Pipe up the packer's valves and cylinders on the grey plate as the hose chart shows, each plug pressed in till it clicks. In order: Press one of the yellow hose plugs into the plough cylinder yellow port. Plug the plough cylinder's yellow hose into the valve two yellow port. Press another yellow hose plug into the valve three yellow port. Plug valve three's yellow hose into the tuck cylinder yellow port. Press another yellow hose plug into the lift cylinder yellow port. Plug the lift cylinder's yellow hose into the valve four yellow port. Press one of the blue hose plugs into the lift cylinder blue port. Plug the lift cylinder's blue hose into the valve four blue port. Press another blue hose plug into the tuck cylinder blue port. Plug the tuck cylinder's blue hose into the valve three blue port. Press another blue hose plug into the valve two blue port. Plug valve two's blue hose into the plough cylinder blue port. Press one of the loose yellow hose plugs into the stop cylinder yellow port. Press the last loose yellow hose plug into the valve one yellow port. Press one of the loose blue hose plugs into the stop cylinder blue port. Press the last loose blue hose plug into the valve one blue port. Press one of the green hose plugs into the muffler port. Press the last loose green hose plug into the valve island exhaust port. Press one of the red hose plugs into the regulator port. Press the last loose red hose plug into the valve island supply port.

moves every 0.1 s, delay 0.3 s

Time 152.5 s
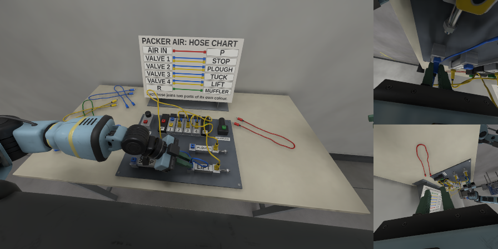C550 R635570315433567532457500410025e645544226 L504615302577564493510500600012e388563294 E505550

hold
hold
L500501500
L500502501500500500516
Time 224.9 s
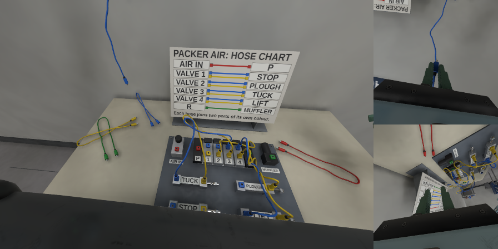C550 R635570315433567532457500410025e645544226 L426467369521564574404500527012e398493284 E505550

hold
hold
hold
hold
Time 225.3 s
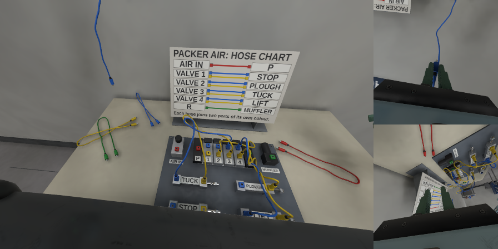C550 R635570315433567532457500410025e645544226 L426467369521564574404500527012e398493284 E505550

hold
hold
hold
hold
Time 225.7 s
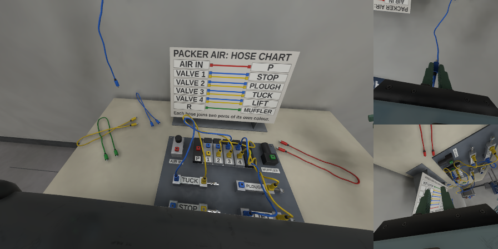C550 R635570315433567532457500410025e645544226 L426467369521564574404500527012e398493284 E505550

hold
hold
hold
hold
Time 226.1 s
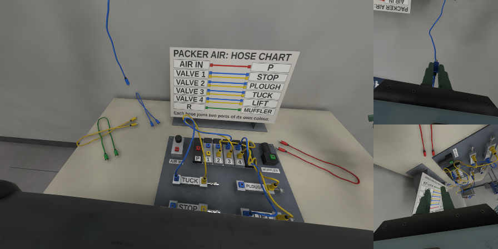C550 R635570315433567532457500410025e645544226 L426467369521564574404500527012e398493284 E505550

hold
hold
hold
hold
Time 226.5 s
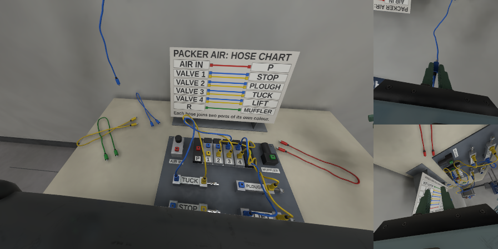C550 R635570315433567532457500410025e645544226 L426467369521564574404500527012e398493284 E505550

hold
hold
hold
hold
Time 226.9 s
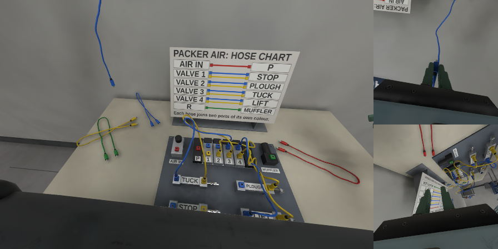C550 R635570315433567532457500410025e645544226 L426467369521564574404500527012e398493284 E505550

hold
hold
hold
hold
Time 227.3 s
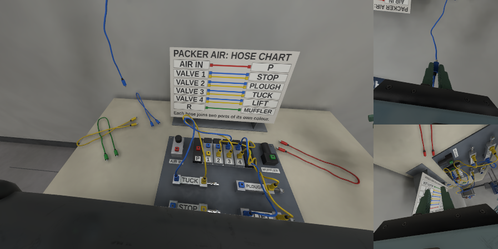C550 R635570315433567532457500410025e645544226 L426467369521564574404500527012e398493284 E505550

hold
hold
hold
hold
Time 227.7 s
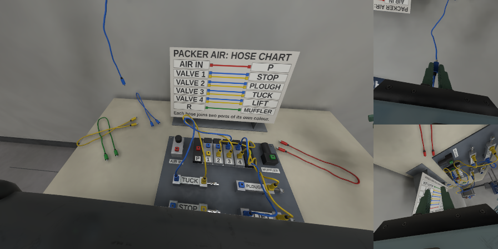C550 R635570315433567532457500410025e645544226 L426467369521564574404500527012e398493284 E505550

hold
hold
hold
hold
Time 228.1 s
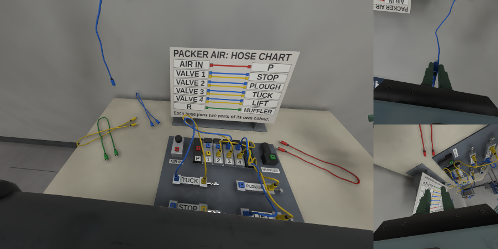C550 R635570315433567532457500410025e645544226 L426467369521564574404500527012e398493284 E505550

hold
hold
hold
hold
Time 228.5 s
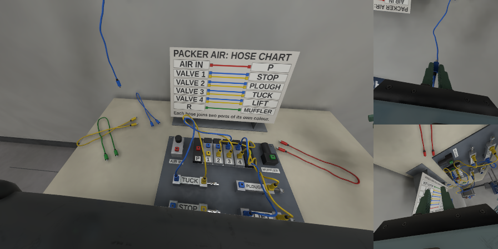C550 R635570315433567532457500410025e645544226 L426467369521564574404500527012e398493284 E505550

hold
hold
L500505493
L500512486
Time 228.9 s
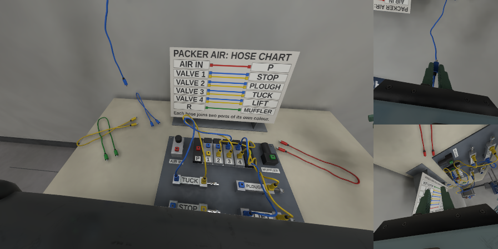C550 R635570315433567532457500410025e645544226 L426467369521564574404500527012e398493284 E505550

L499519478e470515490
L499526472e465519486
L499531468e465523485
L500535466e467525484
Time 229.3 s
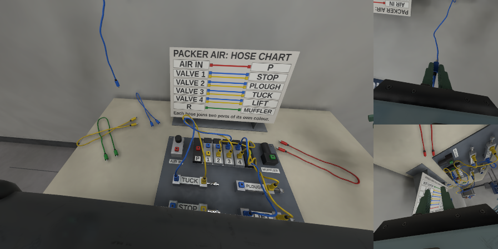C550 R635570315433567532457500410025e645544226 L426471364520564574404500526012e394496283 E505550

L500539468e469526482
L500542472e472526482
L500545478e476526483
L500546483e479525483
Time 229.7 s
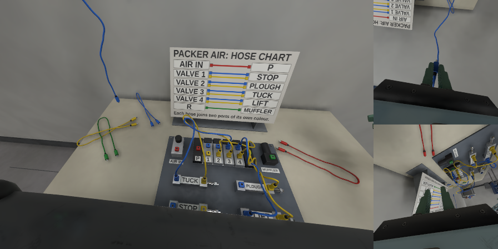C550 R635570315433567532457500410025e645544226 L426487349520563575403500526012e375509274 E505550

L500544490e483523485
L499538495
L500533498
L500527499
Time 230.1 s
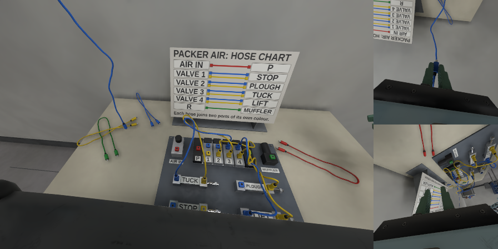C550 R635570315433567532457500410025e645544226 L426505342520564574404500526012e367518268 E505550

L500521500
L500517500
L500514500
L500512500
